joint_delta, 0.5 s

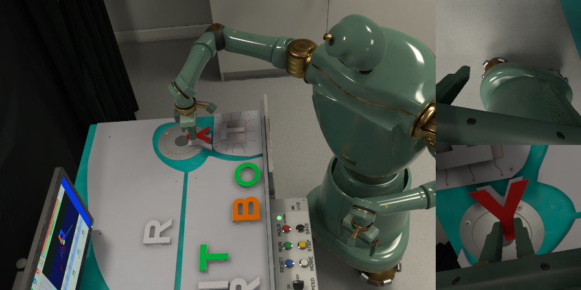R joints 108 78 -88 108 129 -114 110, 478 -422 861, -1 0 -100, 67 74 -1, 18. L joints -4 14 -30 118 39 -115 71, 282 146 537, 0 0 -100, 0 -100 0, 110. Torso joints 175. Camera 1076 525 2056, -39 -53 -75, -71 69 -12

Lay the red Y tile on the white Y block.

R471501496503462542479482
